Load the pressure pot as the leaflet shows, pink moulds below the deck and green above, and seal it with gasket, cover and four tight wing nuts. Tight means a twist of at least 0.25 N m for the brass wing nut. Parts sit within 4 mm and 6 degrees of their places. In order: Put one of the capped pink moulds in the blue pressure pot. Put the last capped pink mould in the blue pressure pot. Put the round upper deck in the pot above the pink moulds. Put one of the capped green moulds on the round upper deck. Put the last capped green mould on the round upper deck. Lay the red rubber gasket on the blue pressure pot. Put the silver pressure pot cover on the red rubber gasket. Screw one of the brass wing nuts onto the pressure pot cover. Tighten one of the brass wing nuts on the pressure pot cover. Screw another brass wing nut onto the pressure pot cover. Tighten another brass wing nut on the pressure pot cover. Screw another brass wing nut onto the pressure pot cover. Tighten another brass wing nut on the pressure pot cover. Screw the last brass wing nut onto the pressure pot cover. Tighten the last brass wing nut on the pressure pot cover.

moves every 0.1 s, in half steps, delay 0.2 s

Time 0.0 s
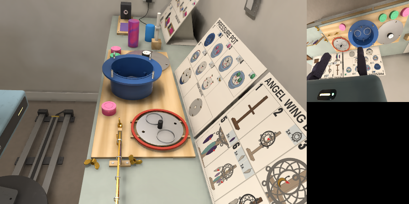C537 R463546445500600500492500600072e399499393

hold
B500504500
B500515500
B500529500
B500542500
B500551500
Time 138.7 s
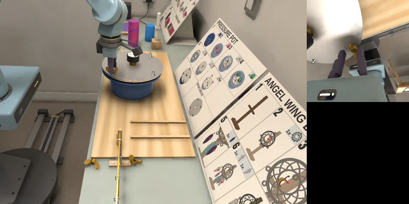C537 R474606429500600500490500400030e410506442

R500490498500456500500
R500498500500416500500
R500500500500398500500
R502500500500394500500
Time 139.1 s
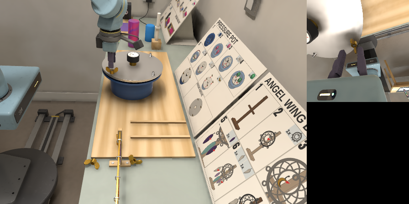C537 R474601429500600500505500400030e408504441

R500500500500394500500
R500500500500394500500
R500500500500394500500
R500500500500394500500
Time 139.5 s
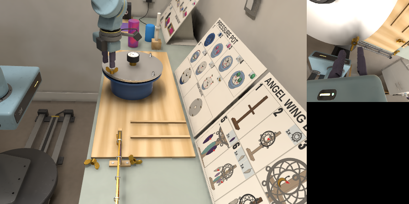C537 R474601429500600500567500425030e407503435

R500500500500394500500
R500500500500394500500
R500500502500394500500
R500500502500394500500
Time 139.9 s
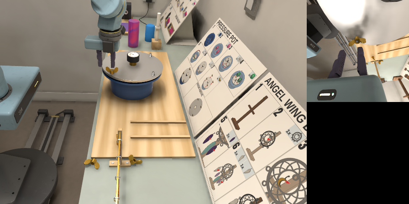C537 R474601429501600500600499496030e407503430

R500500500500396500500
R500500498500394500500
R500500500500394500500
R500500500500396500500e499502472
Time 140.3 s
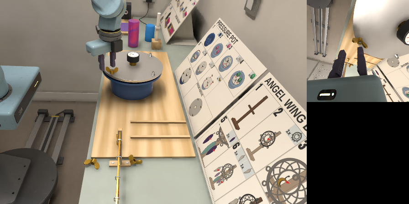C537 R474601429500600501572499569030e407503426

R498500500500396500500
R498500498500394498500
R500500500500394498500
R500500500500396500500
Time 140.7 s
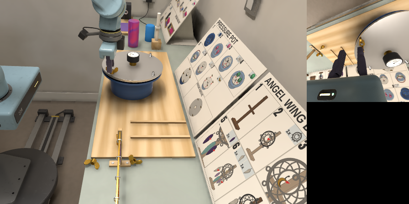C537 R474601429500600501501499600030e408504420

R500500500498396500500
R500500500500394500500
R500500500500394500500
R500500500500394500500
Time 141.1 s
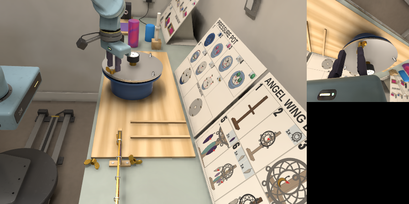C537 R474601429500600500423500564030e408504415

R500500502500394500500
R500502500500394500500e504508466
R500500498500394500500
R500500498502396500500
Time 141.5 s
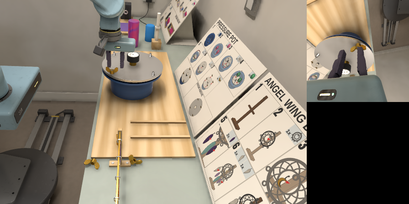C537 R474601429499600500401499489030e409505410

R500500500502396500500
R500500500500394500500
R500500500500394500500
R500502500500402500500
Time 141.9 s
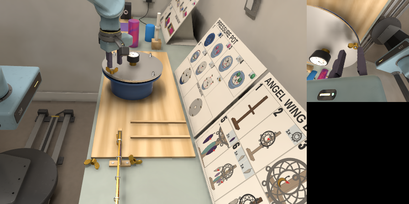C537 R474601429500600500438500421030e409507403

R500504500500438500500
R502508502
R504516500500498500500
R502524500
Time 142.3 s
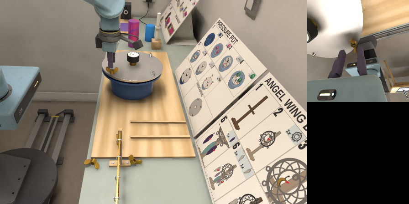C537 R474602429500600500500500400030e410510398

R500524502
R500518504
R498510502
R498506502
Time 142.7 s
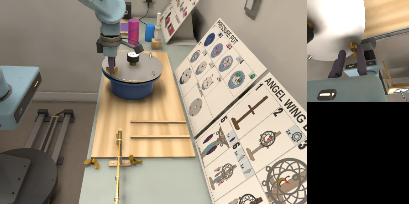C537 R474605429500600500501500400030e413511397

hold
hold
R502504500
R502506502
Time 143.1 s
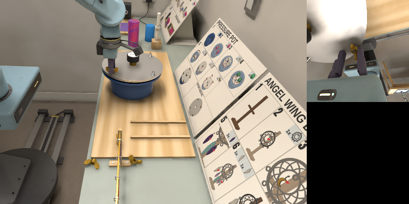C537 R474607429500600500501500400030e414512397

hold
hold
R500502502500500500470
hold
hold
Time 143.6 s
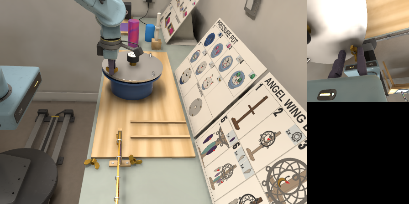C537 R474608429500600499501499400030e414512397

hold
hold
hold
hold
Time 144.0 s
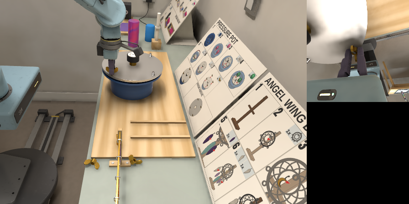C537 R474608430500600499501499400015e414512397

hold
R500500500502508500500
R500500500502516500500
R498500500500526500500
R498500502500534500500
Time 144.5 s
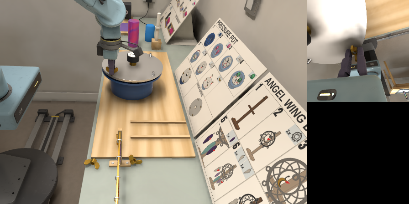C537 R474608430500600500497500400014e414512397

R498500502500538500500
R498500502500538500500
R498500502500538500500
R498500502500538500500
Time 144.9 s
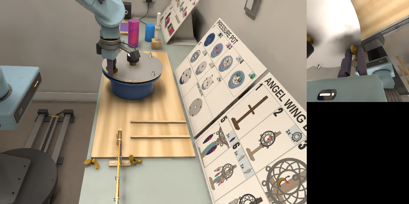C537 R474608430500600500472500404014e414511400

R498500502500536500500
R498500502500536500500
R500500502500538500500
R500500504500538500500
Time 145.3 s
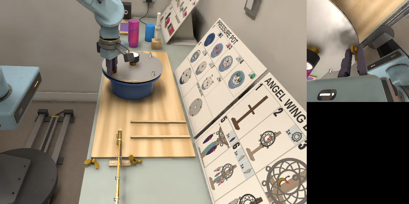C537 R473608430500600500446500416014e413510402

R500500504500536500500
R500500504500538500500
R500500504500538500500
R500500502500538500500
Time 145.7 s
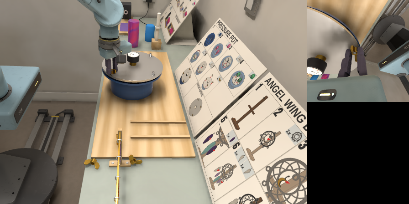C537 R473608430500600500425500434014e412508405

R500500502500536500500
R500500502500536500500
R500500502500538500500
R500500502500538500500
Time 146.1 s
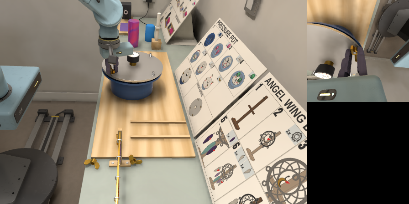C537 R473608431500600500409500458014e412508408

R500500502500538500500
R502500502500538500500
R502500502500538500500
R502500502500536500500
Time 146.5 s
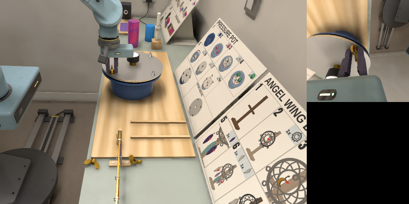C537 R473608431500600500402500482014e412507410

R502500502500536500500
R502500502500538500500
R502500502500538500500
R502500500500536500500
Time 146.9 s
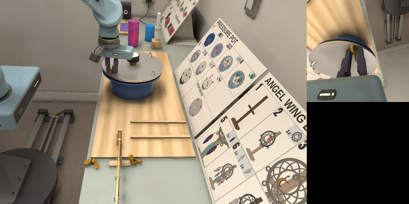C537 R473608432500600500401500514014e411506413

R502500500500538500500
R502500500500538500500
R502500500500538500500
R502500500500536500500
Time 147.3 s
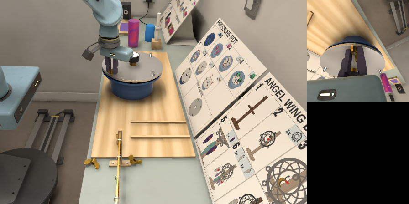C537 R473608432500600500407500538014e411506415

R502500500500538500500e500500502
R502500500500538500500
R502500500500538500500
R502500500500538500500
